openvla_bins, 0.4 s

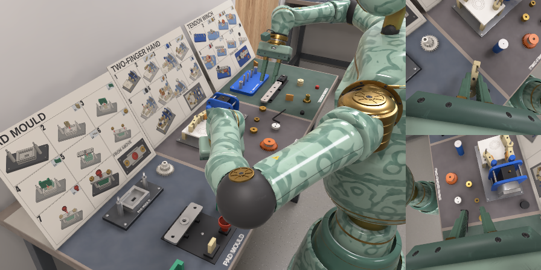R 229 -199 1279, -21 96 19, -88 -27 40, 30. L 43 77 1003, -3 47 88, 100 -4 6, 13. Base. Camera 1539, 0 -81 -58

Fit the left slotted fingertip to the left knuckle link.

128 128 128 128 128 128 69 128 116 119 128 128 128 0 128 128 128
